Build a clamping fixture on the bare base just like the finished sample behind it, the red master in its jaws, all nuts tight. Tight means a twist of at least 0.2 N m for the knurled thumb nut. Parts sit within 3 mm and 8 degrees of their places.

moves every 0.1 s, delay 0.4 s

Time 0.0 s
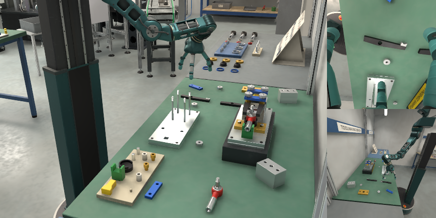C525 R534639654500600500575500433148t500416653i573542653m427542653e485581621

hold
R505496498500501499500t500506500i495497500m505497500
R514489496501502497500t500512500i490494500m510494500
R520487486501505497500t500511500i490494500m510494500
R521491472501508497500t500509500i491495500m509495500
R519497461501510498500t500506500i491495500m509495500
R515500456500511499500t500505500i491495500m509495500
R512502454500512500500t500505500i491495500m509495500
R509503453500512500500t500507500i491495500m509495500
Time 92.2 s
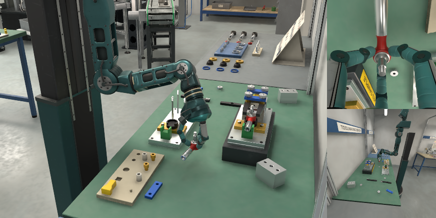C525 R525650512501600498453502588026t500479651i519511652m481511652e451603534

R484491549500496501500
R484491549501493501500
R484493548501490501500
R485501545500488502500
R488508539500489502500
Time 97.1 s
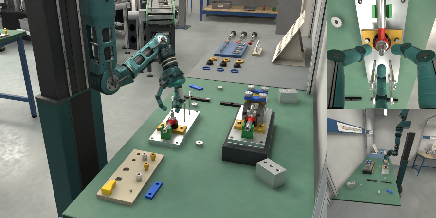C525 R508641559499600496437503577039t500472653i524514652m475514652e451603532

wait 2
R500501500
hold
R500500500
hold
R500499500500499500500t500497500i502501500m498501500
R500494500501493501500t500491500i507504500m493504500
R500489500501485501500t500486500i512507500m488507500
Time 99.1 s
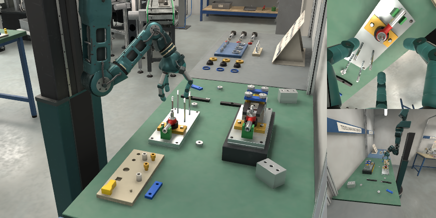C525 R508627559499600500400499510085t500449653i544525653m456525652e445603527

B503500515
B507500532
B510500548
B513501559
B515501566
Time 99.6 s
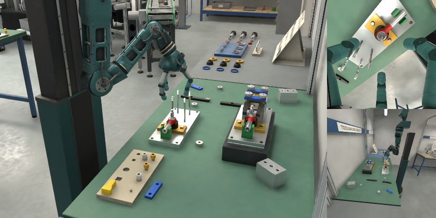C525 R508627560499600500400499508085t500449653i544525653m456525652e445603527

R501500501 B515501568
R500500501 B515501567
B513501560
B511501550
B508500535
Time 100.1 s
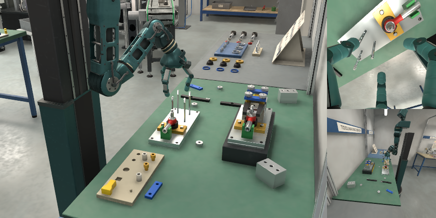C525 R509627571499600500401499487085t500449653i544525653m456525652e455603527

B504500519
hold
R499499499
hold
hold
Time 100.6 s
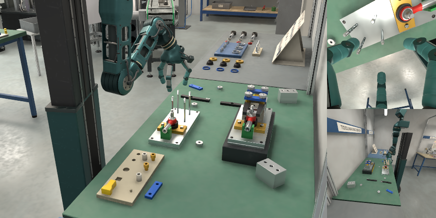C525 R508627582499600500405499469085t500449653i544525653m456525652e463603528

hold
R501495500
R500491500
R499493500
hold
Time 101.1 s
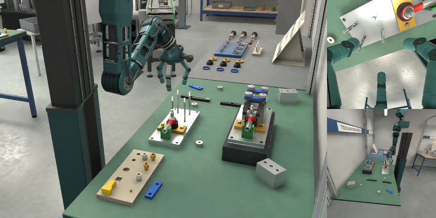C525 R508627582499600500405499469085t500449653i544525653m456525652e462603528

hold
hold
B500500499
B500500490
B500500473
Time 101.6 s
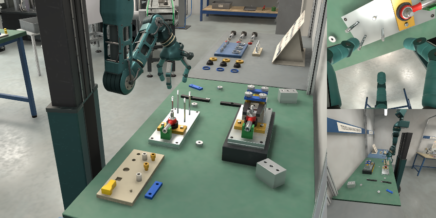C525 R508624582500600500405500469085t500449653i544525653m456525652e463603529

R500500499 B500500455
B500500445
B500500444
B500500451
B500500466
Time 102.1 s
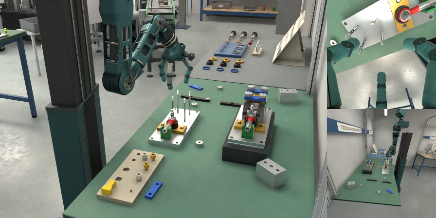C525 R511624578499600500403499476085t500449653i544525653m456525652e462603528

B500500485
R500500501
hold
hold
hold
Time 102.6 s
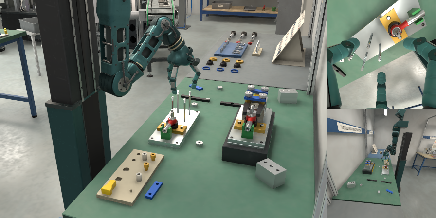C525 R516624567499600500400499491085t500449653i544525653m456525652e460603526

hold
R505490504
R513480509
R525478517
R535480524
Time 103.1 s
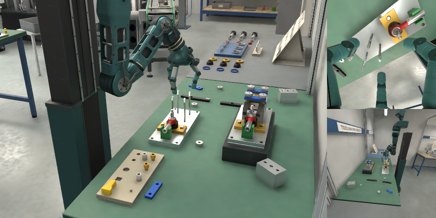C525 R516624568499600500400499490085t500449653i544525653m456525652e460603526

R540483528
R542486528
R541490528500500499500
R539494527
R531503521
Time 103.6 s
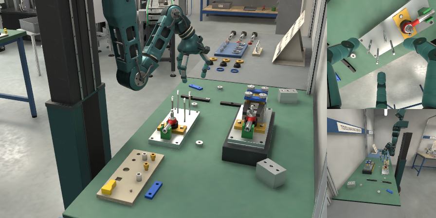C525 R532613580499600500400499490085t500449653i544525653m456525652e478602544

R521511514
R509509507
R502503502
hold
hold
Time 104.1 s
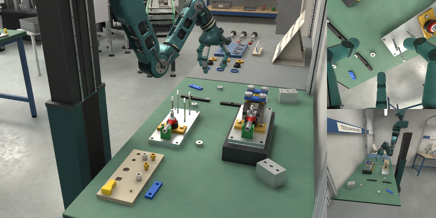C525 R548613591499600499400499490085t500449653i544525653m456525652e492597555

hold
B500500498
B500500489
B500500473
B500500456
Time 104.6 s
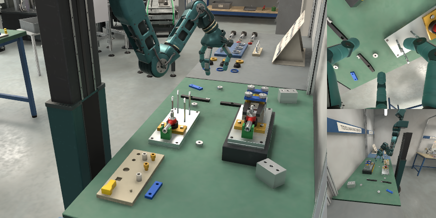C525 R549614591500600500400500490085t500449653i544525653m456525652e492597555

R500500498 B500500444
B500500439
B500500441
B500500452
B500500468
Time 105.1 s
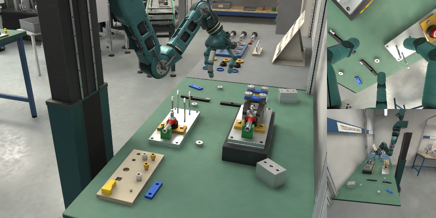C525 R554614579500600500400500502085t500449653i544525653m456525652e493597550

B500500486
R500500502
hold
hold
hold
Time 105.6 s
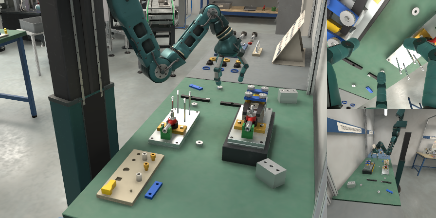C525 R559614562500600500402500518085t500449653i544525653m456525652e494597543

hold
R500495500
R500491500
R500493500
hold
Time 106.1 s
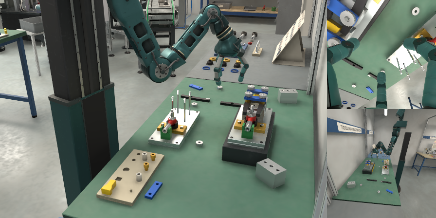C525 R559614563500600500402500517085t500449653i544525653m456525652e494597543

hold
B500500501
B500500510
B500500526
R500500501 B500500544
R500500502 B500500557
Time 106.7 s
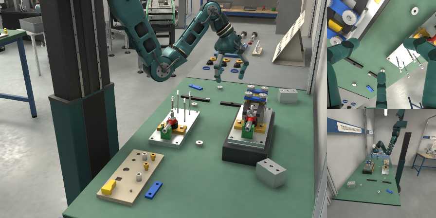C525 R559612563500600500402500517085t500449653i544525653m456525652e496596544

B500500562
R499500501 B500500559
B500500549
B500500534
B500500515
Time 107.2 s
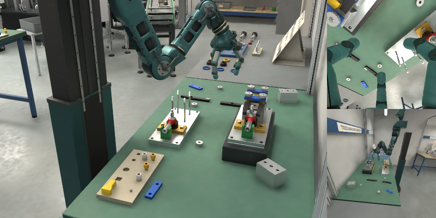C525 R554612578500600500400500503085t500449653i544525653m456525652e494596551

R501500498
hold
hold
hold
hold
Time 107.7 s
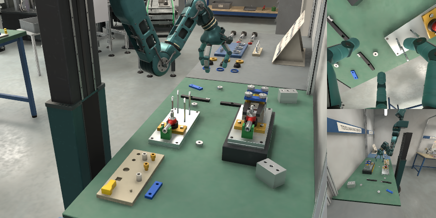C525 R548612592500600500401500490085t500449653i544525653m456525652e493596556

R502491492500503500500
R506483482500506500500
R510485470501511499500
R512492460501516499500
R513497457500518499500
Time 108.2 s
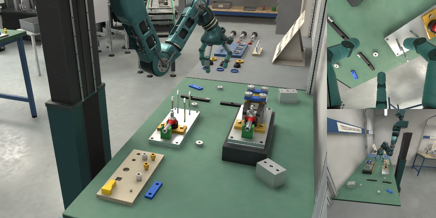C525 R548612591500600500400500491085t500449653i544525653m456525652e493596556

R512500458500519499500
R511501461501518499500
R511501463501518499500
R512501463501518499500
R512502463500518499500
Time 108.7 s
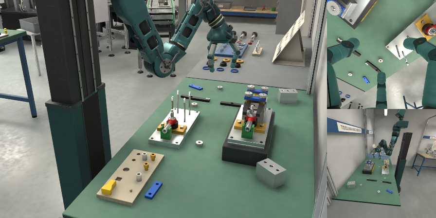C525 R555606573502600501401501517085t500449653i544525653m456525652e497596550

R511502463501518499500
R511501464501518499500
R511501464501518499500
R511501464501518499500
R511501463501518499500
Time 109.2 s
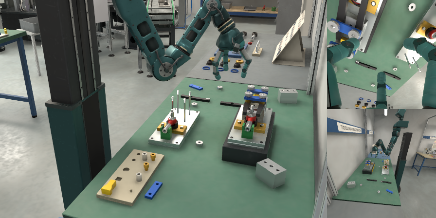C525 R561607552504600503413502549085t500449653i544525653m456525652e500596543

R511501463502518499500
R512501462502518499500
R512501461502518499500
R512501460502518499500
R512501459502518499500
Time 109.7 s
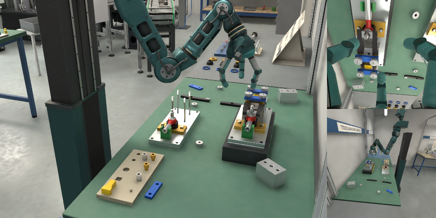C525 R567608532507600505435501576085t500449653i544525653m456525652e505595537

R513501458502518499500
R514503456502518499500
R514509455502517499500
R513517456502516499500
R511529464502514499500
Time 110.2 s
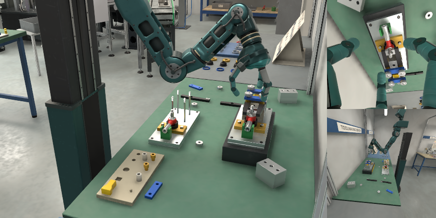C525 R574608511510599507464497593085t500449653i544525653m456525652e512591528

R508541473501511499500
R505548482500507500500
R503552489500503500500
R502553494500501499500
R501552497
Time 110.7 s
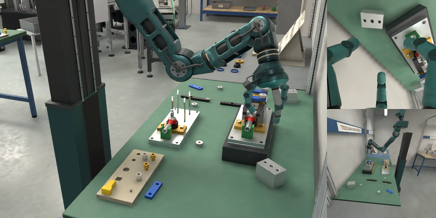C525 R582618488513599508493492599085t500449653i544525653m456525652e515587518

R500544499
R500534500
R500519501
hold
hold
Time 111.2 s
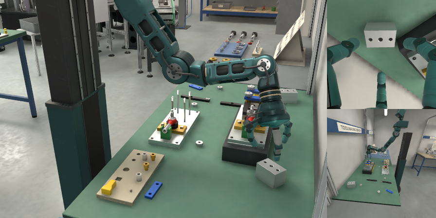C525 R583646483513599509498492600085t500449653i544525653m456525652e513588517

hold
R499509499
R498518498500499501500
R498521498
R500518499
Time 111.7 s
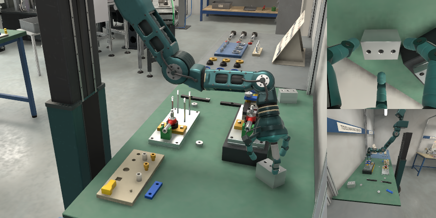C525 R583652483514599508498492600085t500449653i544525653m456525652e513589518

R500511500
hold
hold
hold
Rt500505500i496498500m504497500
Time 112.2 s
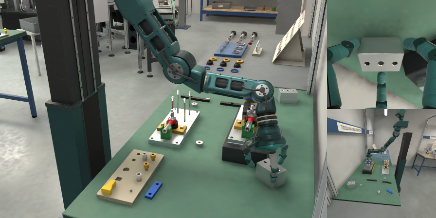C525 R583661483513599509497492600085t500449653i544525653m456525652e514587517

hold
Rt500505500i496498500
Rt500505500i496497500m504498500
Rt500505500i496497500m504498500
Rt500505500i496497500m504498500
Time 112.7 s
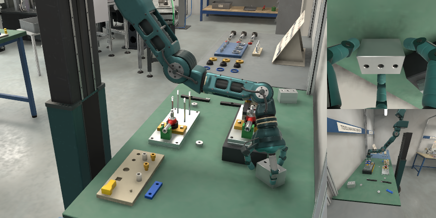C525 R583661483513599508497492600081t500451653i543525653m458524652e514587517

Rt500506500i495497500m504498500
Rt500506500m499500500
Rt500506500i495497500
Rt500506500i495497500
Rt500501500i495497500
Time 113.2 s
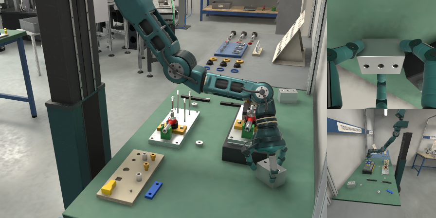C525 R583661483513599508497492600069t500458653i537521653m462522652e514587517

Rt500500499i495497500
Ri495497499m501500500
Ri494497499
Ri494497499
hold
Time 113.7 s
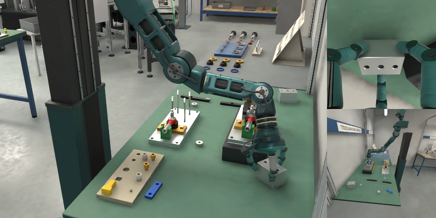C525 R582661483513599508497492600064t500463653i532519653m460523653e514587517

Rt500506499i492495498m508495499
Rt500519494i476486489m525485492
Rt500530487i464479477m540477482
Rt500530485i463478473m545474477
R501499500t500522489i468481477
Rt500514493i472484480
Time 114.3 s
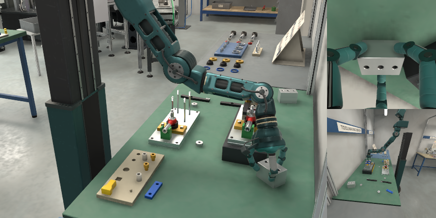C525 R582661483513599508497492600059t500465652i528516653m460523653e514587517

Rt500510495i475486482
hold
hold
hold
hold
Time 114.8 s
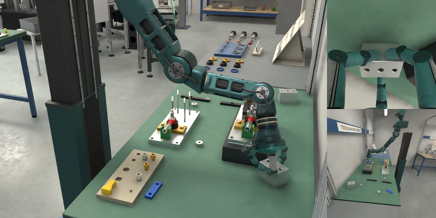C525 R583662483512599508497492600040t500485645i515509648m455526653e514587517

R500498500
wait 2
R500485500499500500500
R500470500
R501456500499500502500
R500448501498500504500
R501443501497500504500
R501444500497499505500
R501444500497499505500
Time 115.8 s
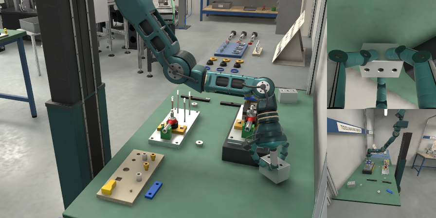C525 R583653483512599507497493600040t500485645i515508648m455526653e514588518

R500446500498500505500
R500454501499500504500
R500463500499500502500
R500479500499500501500
R500492500
